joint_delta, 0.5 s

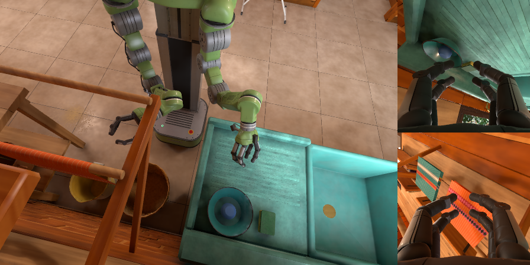R joints -43 14 30 90 66 96 81, 596 -56 307, 80 -59 5, 55 71 -44, 22, tips 18 -19 146, 18 18 146, -18 18 146, -18 -18 146. L joints 32 -8 67 85 140 131 59, 530 440 178, 60 22 -77, -61 74 -27, 35, tips 18 25 147, 18 -26 147, -18 -26 147, -18 26 147. Torso joints 584. Camera 790 251 938, -40 -4 -91, -21 98 6

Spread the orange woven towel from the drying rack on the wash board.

R494732341209349436824501t500500500i500500500m500500500r500500500 L602352493674661437247501t500500500i500500500m500500500r500500500
